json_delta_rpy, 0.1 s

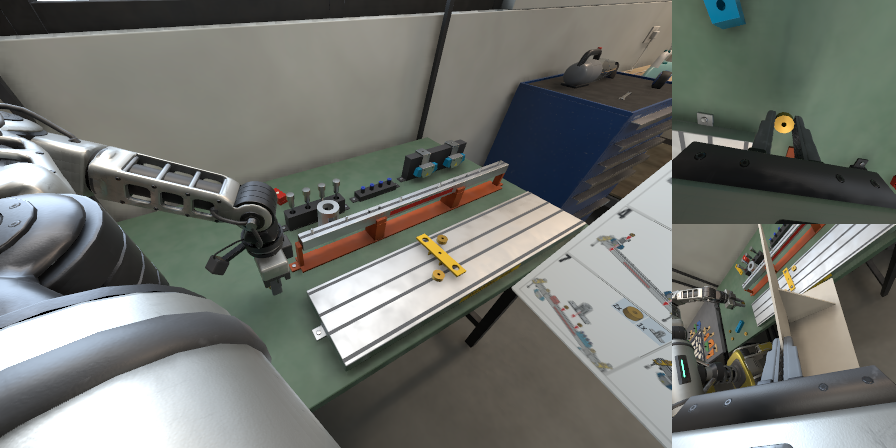R 508 -234 384, -7 70 -71, 77 -42 -49, 3. L 242 365 49, -1 4 -100, 32 95 3, 24. Base. Head 43 43. Camera 101 56 508, 54 50 -68, 68 -73 0

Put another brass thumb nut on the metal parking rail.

{"right": {"grip": 0.00}, "left": {"position": {"x": 17.7, "y": -20.5, "z": 1.5}, "grip": 0.00}}
